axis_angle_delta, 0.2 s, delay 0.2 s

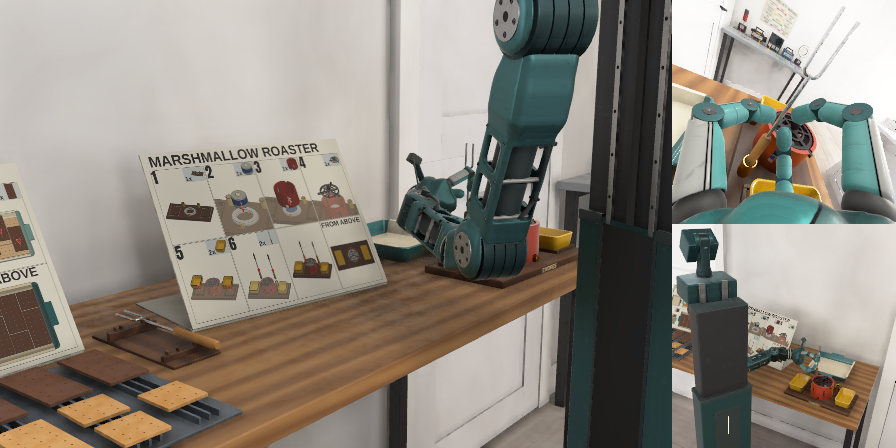R -102 -540 147, -92 -40 0, -40 92 0, 21, tips 0 -19 137, 16 9 137, -16 9 136. Base. Camera 637 897 408, -29 -94 -20, -95 30 0

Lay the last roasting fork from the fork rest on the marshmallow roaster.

position: 0.2 0.1 0.0; gripper: 2.2; thumb: 0.0 0.0 0.0; index: 0.1 0.1 0.0; middle: 0.0 0.0 0.0
base: 0.0 0.0 0.0
